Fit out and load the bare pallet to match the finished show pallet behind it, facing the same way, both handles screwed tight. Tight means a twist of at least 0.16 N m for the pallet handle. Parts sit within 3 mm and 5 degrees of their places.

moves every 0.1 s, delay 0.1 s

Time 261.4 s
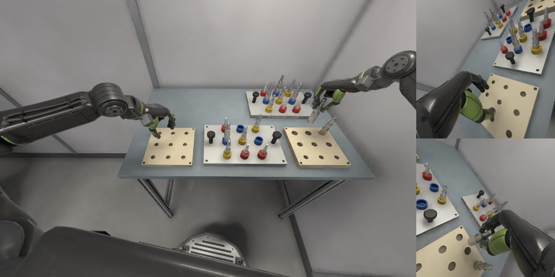C551 R606595364499600500458499591011t515533624i525560626m506558625r490543556l478541551e621560269 L461610346501600501442501419046t515484624i523422626m507423625r490459566l479461559e382562285

R458471501500502500500e493488511
R457478501500502500500e492490511
R457485501500502500500e491493511
R458493501500502501500e491495512
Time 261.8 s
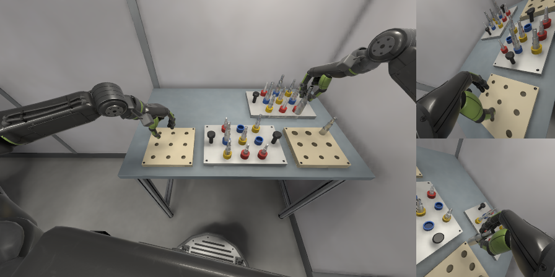C551 R587586365499600500460500592011t515533624i525560626m506558625r490543556l478541551e619556273 L461610346501600501442501419046t515484624i523422626m507423625r490459566l479461559e382562285

R458496501500503501500t503516495i496487496e490497513
R458498501500503500500
R458498501500502500500
R458498501500502500500
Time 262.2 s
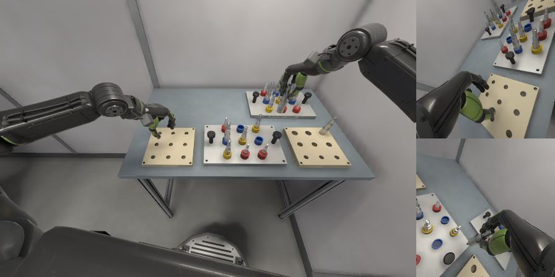C551 R569586366499600500464500593011t515533624i524560626m506558625r490543556l478541551e614555279 L462610346501600501442501419046t515484624i523422626m507423625r490459566l479461559e382562285

R458499501500502500500
R459503501500502500500
R460508500501502500500
R464516500e484503513
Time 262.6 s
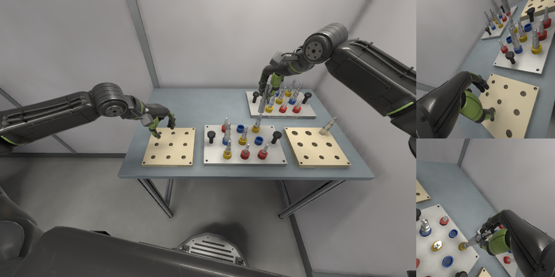C551 R551588367499600500467500594011t515533624i524560626m506558625r490543556l478541551e606556286 L462610346501600501442501419046t515484624i523422626m507423625r490459566l479461559e382562285

R469523500500501500500i498486494m500496498
R478527500
R486529499
R495528499
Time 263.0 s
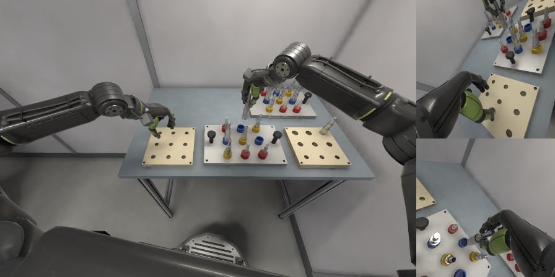C551 R540602367499600499468500595011t515533624i525560626m506558625r490543556l478541551e601560289 L462610346501600501442501419046t515484624i523422626m507423625r490459566l479461559e382562285

R499524498
R501516498
R501509499
R501504499
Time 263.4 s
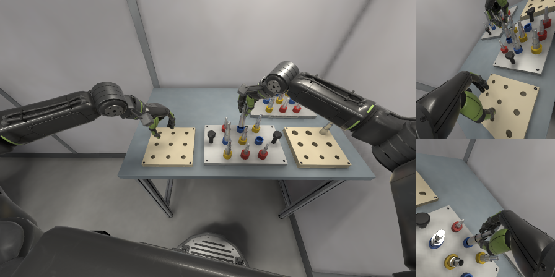C551 R540608367499600500468500595011t515533624i525560626m506558625r490543556l478541551e601564289 L462610346501600501442501419046t515484624i523422626m507423625r490459566l479461559e382562285

hold
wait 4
R502497499
hold
hold
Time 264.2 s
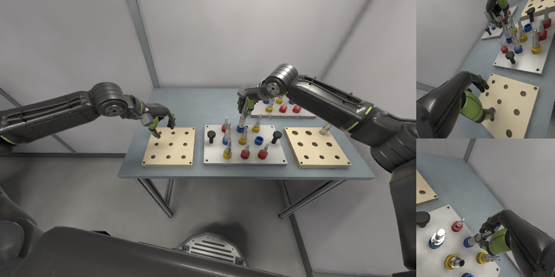C551 R540609368499600500468500595011t515533624i525560626m506558625r490543556l478541551e601565289 L462610346501600501442501419046t515484624i523422626m507423625r490459566l479461559e382562285

hold
R501499498
R501500499t504517495m500497499
R501502499
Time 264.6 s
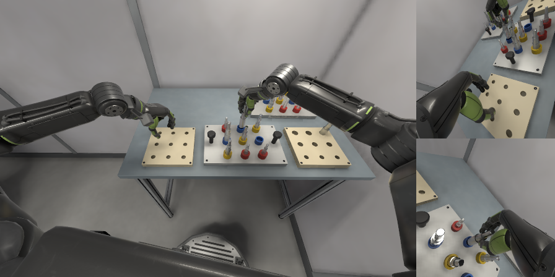C551 R540609367499600500468500595011t515533624i525560626m506558625r490543556l478541551e601565289 L462610346501600501442501419046t515484624i523422626m507423625r490459566l479461559e382562285

R500503499
R500503499
R501503499
R501504498
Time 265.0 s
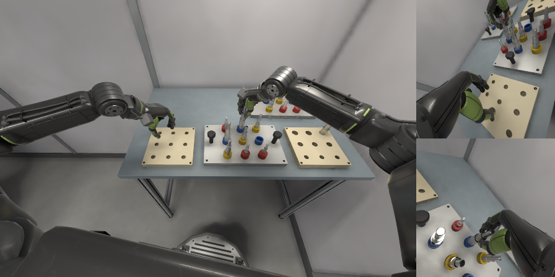C551 R540611368499600500468500595011t515533625i525560626m506558625r490543556l478541551e601566289 L462610346501600501442501419046t515484624i523422626m507423625r490459566l479461559e382562285

R501504498
R501503498
R501503499
R501504499
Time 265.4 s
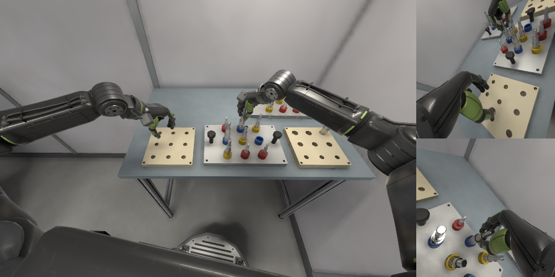C551 R540614368499600500468500595011t515533625i525560626m506558625r490543556l478541551e601567288 L462610346501600501442501419046t515484624i523422626m507423625r490459566l479461559e382562285

R500504499
R500502498
hold
hold
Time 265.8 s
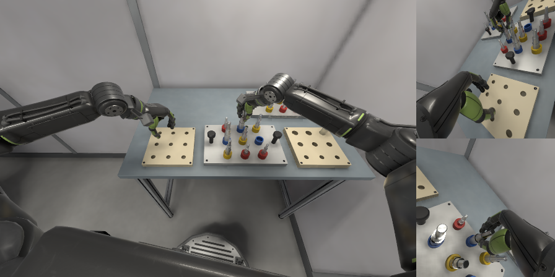C551 R540615368499600500468500595011t515533625i525560626m506558625r490543556l478541551e601568288 L462610346501600501442501419046t515484624i523422626m507423625r490459566l479461559e382562285

R501499499
hold
Rt502508498i498493498m500498500
Rt500501500i500500501m500499500
R501497499t500498500i500502500m500502500
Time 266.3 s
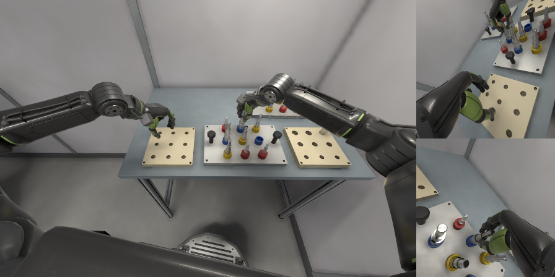C551 R540615368499600500468500595013t515532625i525561626m506558625r490543556l478541551e601568289 L462610346501600501442501419046t515484624i523422626m507423625r490459566l479461559e382562285

R501494499t500496500i500504500m500505500
R501485499t500491500i500510499m500511500r500499502l500499501
R501474498t500491499i499509499m500510500r500497503l501497503e501486501
R502468498t500495499i499505499r500498506l500498505e501480502
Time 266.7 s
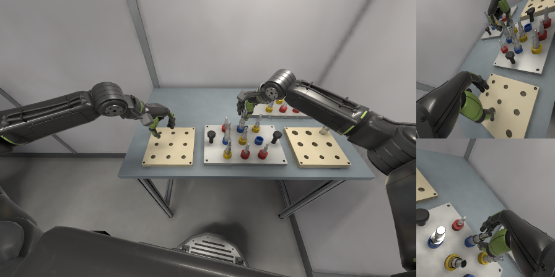C551 R540608368499600500468500595031t515523625i524570625m506569625r490541558l479539553e601566289 L462610346501600501442501419046t515484624i523422626m507423625r490459566l479461559e382562285

R503467499500501500500t500499500r500499504e501482501
R511475498t500501500r500500503l500500502
R524484497500501501500r500500502l500501503
R538493497500502500500r500500502
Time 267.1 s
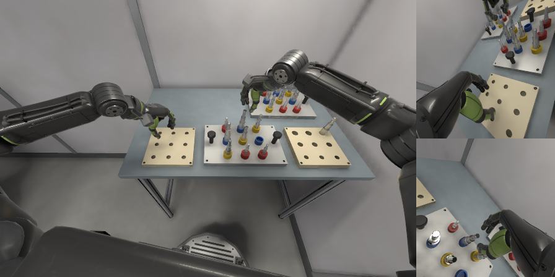C551 R546599367499600500469500595032t515523624i524570625m506570625r490540562l478539556e604560287 L462610346501600501442501419046t515484624i523422626m507423625r490459566l479461559e383562285

R549498497500503500500r500500502
R554499496500503500500r500500502l501500501
R556500495500503500500r500500502
R556500496500504500500r500500502e520498480
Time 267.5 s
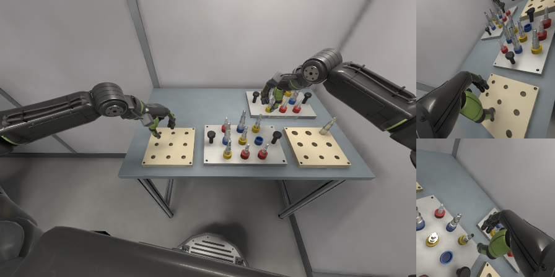C551 R570599366499600500474500597032t515524624i524570625m506570625r490540565l479540559e614561278 L462610346501600501442501419046t515484624i523422626m507423625r490459566l479461559e382562285

R555499496500505500500l500499501
R555498496500505500500
R556499496500505500500
R556499496500505500500
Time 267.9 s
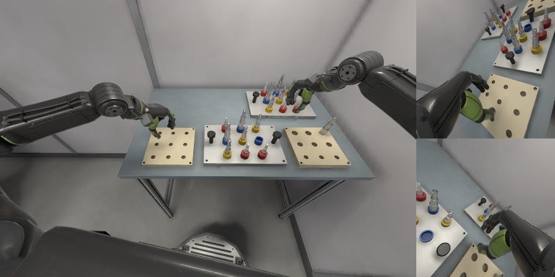C551 R592599365499600500480500598032t515524624i524570625m506570625r490540566l478539559e621561270 L462610346501600501442501419046t515484624i523422626m507423625r490459566l479461559e382562285

R555499496500505500500
R555500496500504500500
R555501496500504500500e504499495
R553506496500503500500e502500497
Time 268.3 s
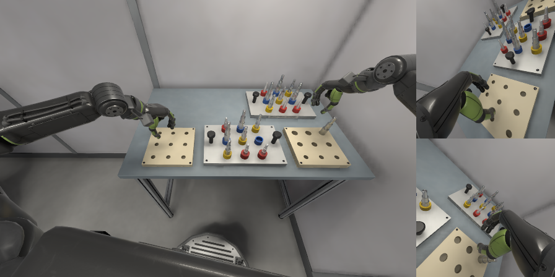C551 R619600364499600500488500599032t515524624i524570625m506570625r490540566l478539559e624561266 L461610346501600501442501419046t515484624i523422626m507423625r490459566l479461559e382562285

R548513497500502500500e499504500
R537524497500502499500e498509502
R523530498e497513502
R511530499e497511502
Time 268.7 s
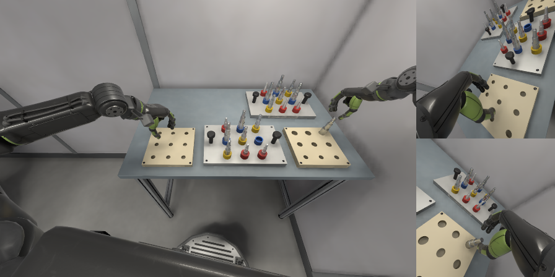C551 R632610363499600500489500599032t515524624i524570625m506570625r490540566l478539559e624565266 L461610346501600501442501419046t515484624i523422626m507423625r490459566l479461559e382562285

R503525499
R500516499
R499507499
hold
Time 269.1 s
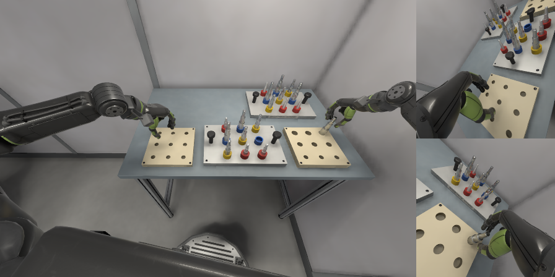C551 R633618363499600500490500599032t515524624i524570625m506570625r490540566l478539559e623567266 L461610346501600501442501419046t515484624i523422626m507423625r490459566l479461559e382562285

hold
hold
hold
R498499499
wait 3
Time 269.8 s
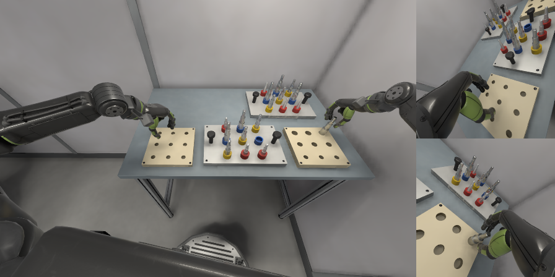C551 R633618363499600500490500599032t515524624i524570625m506570625r490540566l478539559e623567266 L461610346501600501442501419046t515484624i523422626m507423625r490459566l479461559e382562285

R499503499t500505500i500496500m501495500
R499507499
R499509499t500505500i500496500m500495500
R499507499t500504500i500496500m500495500
R499504499t500504500i500496500m500495500
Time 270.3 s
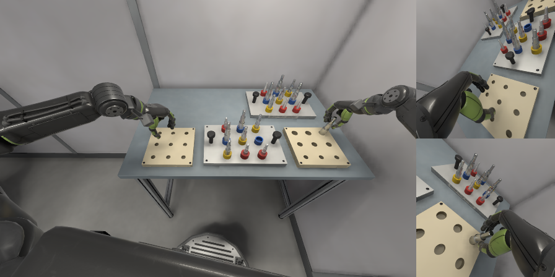C551 R633621363499600500490500599022t515529624i524566625m506565625r490540566l478539559e623569266 L461610346501600501442501419046t515484624i523422626m507423625r490459566l479461559e382562285

R500501499t500504500i500496500m500495500
R500500499t500504500i500496500m500495500
Rt500499500i500496500m499500500
Rt500503499i500499500m500498499
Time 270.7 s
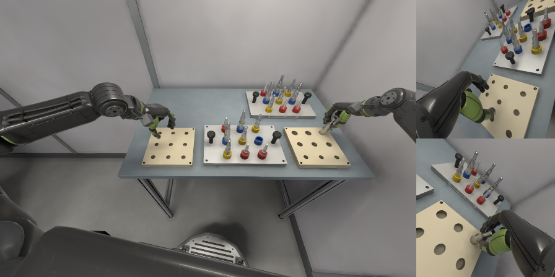C551 R633622363499600500490500599015t515531625i524561626m506560626r490540566l478539559e623569266 L461610346501600501442501419046t515484624i523422626m507423625r490459566l479461559e382562285

Rt501510497i499497499m500496498r500500498l501500499
Rt502517495i499495498m500493497r500500497l501500497
Rt501513496i499495498m500495498
Rm499494498r500500497l501500497
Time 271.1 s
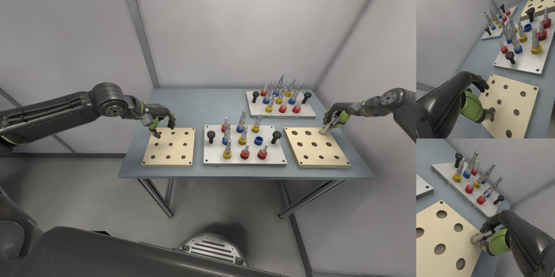C551 R633622363499600500490500599012t515533624i524561625m506560625r490540563l479539557e623569266 L461610346501600501442501419046t515484624i523422626m507423625r490459566l479461559e382562285

Rt501511497i499494498r500500497l501501497
R499498499
R499495499r500500497l500500498
R500491499l500500498
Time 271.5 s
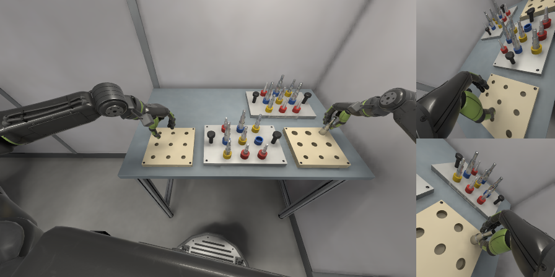C551 R633622363499600500490500599012t515533624i524561625m506559625r491540560l479540554e623569266 L461610346501600501442501419046t515484624i523422626m507423625r490459566l479461559e382562285

R500478499t501512496r499501497l500500498
R498465498t501514496i498493498m500494497l500501498
R491456497501500500500t501516495i498492498m500493497
R482455496501499500500i498491497m500492496r500501499l500501499
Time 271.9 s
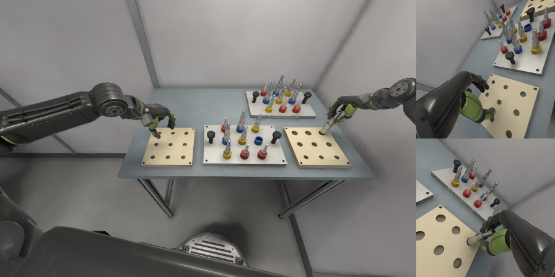C551 R631610362499600500490500599012t515534624i524562625m506559625r490541557l479540552e624565264 L461610346501600501442501419046t515484624i523422626m507423625r490459566l479461559e381562285

R469459494500498500500l500501499
R457467492500498500500r500501499e504487496
R449480491500497500500e503492496
R447490490500496501500e501497499
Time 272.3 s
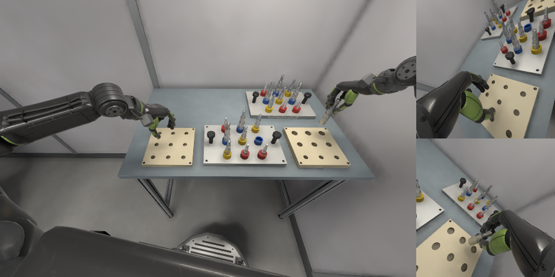C551 R615597360500600501486499599012t515534624i523561625m506559625r490542556l478541551e626560262 L461610346501600501442501419046t515484624i523422626m507423625r490459566l479461559e382562285

R447496489499496501500m500493497r500502499e499500502
R447497490500496500500e498497504
R446499490500495500500
R446497490500495501500
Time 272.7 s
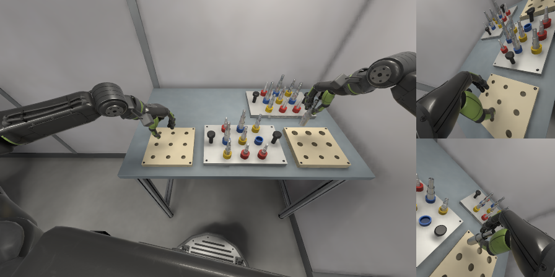C551 R591596356499600501480499598012t515534624i523561625m506559625r490543556l478541551e626559263 L461610346501600501442501419046t515484624i523422626m507423625r490459566l479461559e382562285

R447498490500496500500
R447499490500496500500
R449503490500496501500
R453510490
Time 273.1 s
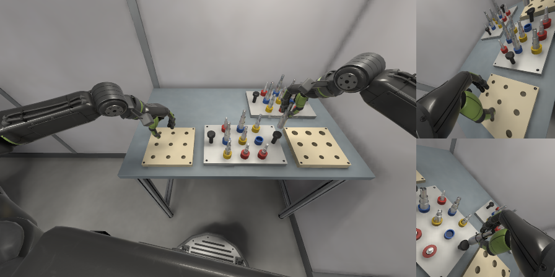C551 R566597352499600500473499596012t515534624i523561625m506559625r490543556l478541551e622560269 L462610346501600501442501419046t515484624i523422626m507423625r490459566l479461559e382562285

R464518492499498500500
R476523495e492509509
R489522497e496507504
R497517498
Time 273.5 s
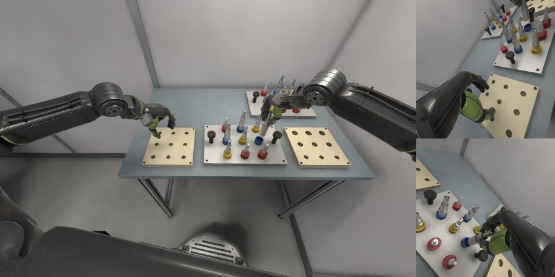C551 R557606350499600499472500596012t515534624i523561625m506559625r490543556l478541551e619564273 L462610346501600501442501419046t515484624i523422626m507423625r490459566l479461559e382562285

R500509498
R501503498
R501499499501500500500
hold
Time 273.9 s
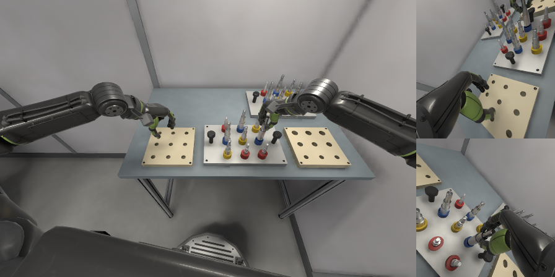C551 R557609350499600500472500596012t515534624i523561625m506559625r490543556l478541551e619565272 L462610346501600501442501419046t515484624i523422626m507423625r490459566l479461559e382562285

hold
hold
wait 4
R501498498
R501500498
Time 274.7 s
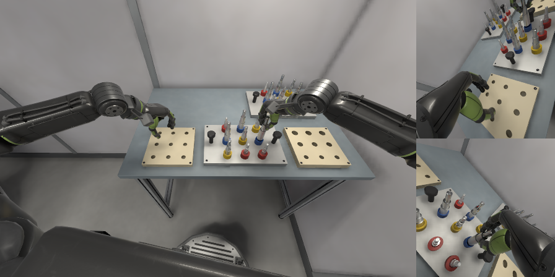C551 R557609350499600500472500596012t515534624i523561625m506559625r490543556l478541551e619565272 L462610346501600501442501419046t515484624i523422626m507423625r490459566l479461559e382562285

R500502498
R500503498
R500503499
R500504499
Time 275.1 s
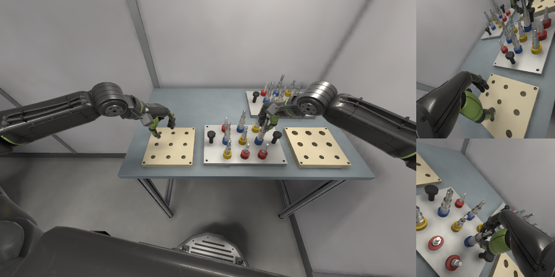C551 R557611350499600500472500596012t515534624i523561625m506559625r490543556l478541551e619566272 L462610346501600501442501419046t515484624i523422626m507423625r490459566l479461559e382562285

R500504499
R500503499
R500503499
R500503499
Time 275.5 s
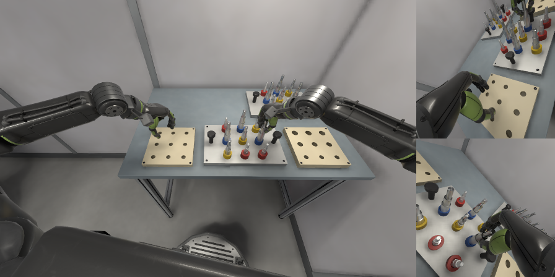C551 R557613350499600500472500596012t515534624i523561625m506559625r490543556l478541551e619567272 L462610346501600501442501419046t515484624i523422626m507423625r490459566l479461559e382562285

R501503499
R501504498
R500503498
hold
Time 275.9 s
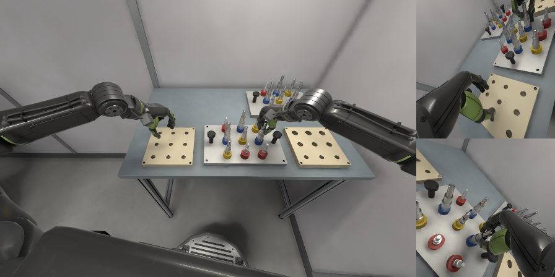C551 R557616350499600500472500596012t515534624i523561625m506559625r490543556l478541551e619568272 L462610346501600501442501419046t515484624i523422626m507423625r490459566l479461559e382562285

hold
hold
R501499499t500508498i499496499m500496499
R501498499t501500500i500499500m500499500
R501495499t500498500i500502500m500502500
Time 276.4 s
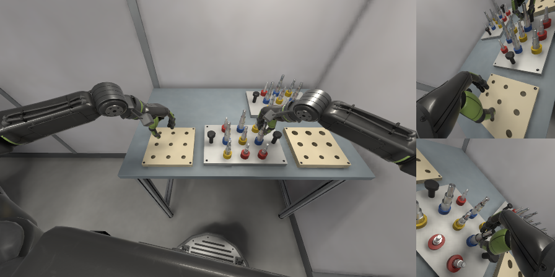C551 R557616350499600500472500596013t515533624i523562626m506559626r490543556l478541551e619568272 L462610346501600501442501419046t515484624i523422626m507423625r490459566l479461559e382562285

R500492499t500496500i500504500m500504500
R500483499t500492500i500509500m500510500r500499502l500499501
R500474498i500507500m500509500r500496504l500498505
R501469498t500495500i500504500r500499505l500499504
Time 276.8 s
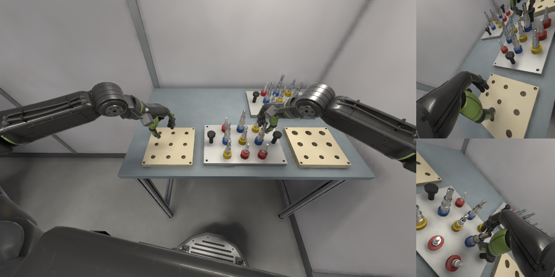C551 R557609350499600500472499596028t515525625i524569626m506568626r490542557l478540552e619565272 L462610346501600501442501419046t515484624i523422626m507423625r490459566l479461559e382562285

R503469498t500499500r500499503l500499503
R510476498r500501504l501500502
R520486497r500500504e507491492
R533493496l501500502e513493483
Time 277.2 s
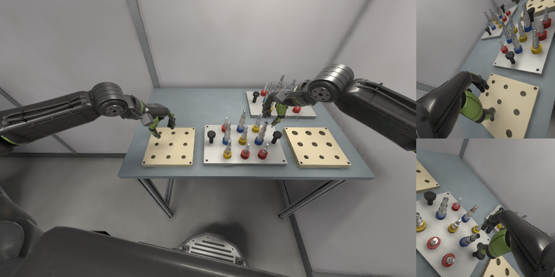C551 R562599349499600500472500596031t515524625i524570626m506570626r490541563l479539556e621561270 L462610346501600501442501419046t515484624i523422626m507423625r490459566l479461559e382562285

R543497494500501500500l500500502
R548499493r500500502
R550500493l500500502
R551500493500501500500r500499501
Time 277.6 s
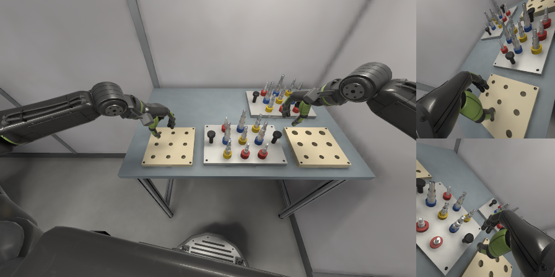C551 R581598347499600500473500596031t515524625i524570626m506570626r490541565l478539558e628560259 L462610346501600501442501419046t515484624i523422626m507423625r490459566l479461559e382562285

R550501493r500499501
R550504494500501500500
R550509494e507500482
R548517493e506500483
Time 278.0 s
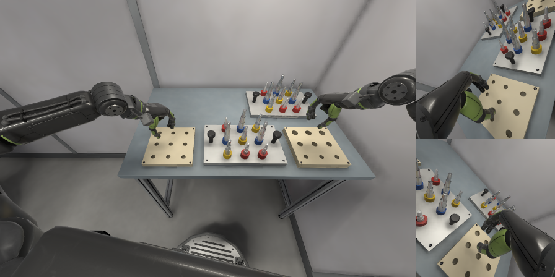C551 R606602345499600500474500597031t515524625i524570626m506570626r490540566l479539559e632561250 L462610346501600501442501419046t515484624i523422626m507423625r490459566l479461559e382562285

R546522494500501500500
R536521495
R524516496
R513508497
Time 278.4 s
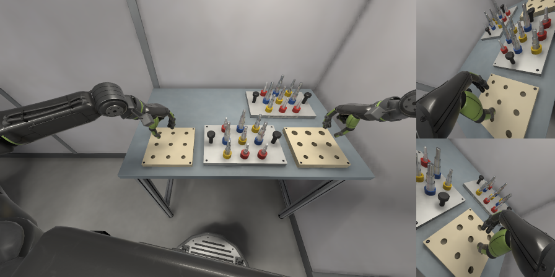C551 R620611343499600500475500597031t515524625i524570626m506570626r490540566l479539559e633563245 L461610346501600501442501419046t515484624i523422626m507423625r490459566l479461559e382562285

R504502499
hold
R499499499
hold
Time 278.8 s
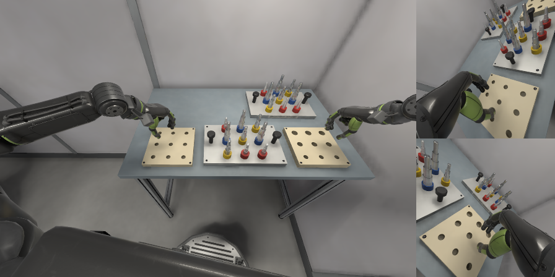C551 R620611343499600500475500597031t515524625i524570626m506570626r490540566l479539559e633563245 L462610346501600501442501419046t515484624i523422626m507423625r490459566l479461559e382562285

hold
hold
hold
R499499499
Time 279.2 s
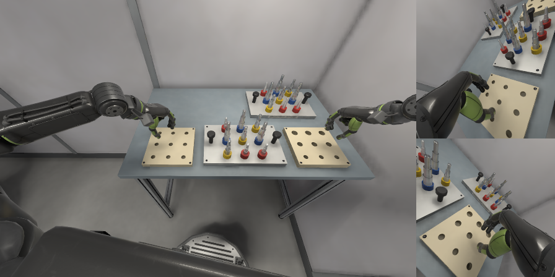C551 R620611343499600500475500597031t515524625i524570626m506570626r490540566l479539559e633563245 L461610346501600501442501419046t515484624i523422626m507423625r490459566l479461559e382562286

hold
R499499499
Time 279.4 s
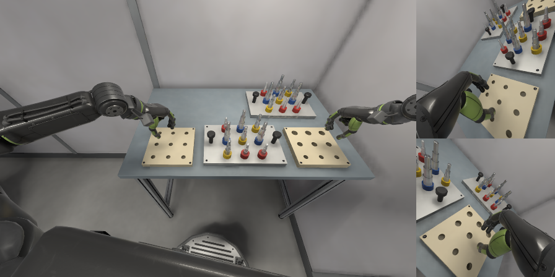C551 R620611343499600500475500597031t515524625i524570626m506570626r490540566l479539559e633563245 L461610346501600501442501419046t515484624i523422626m507423625r490459566l479461559e382562285

hold
hold
hold
hold
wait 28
done
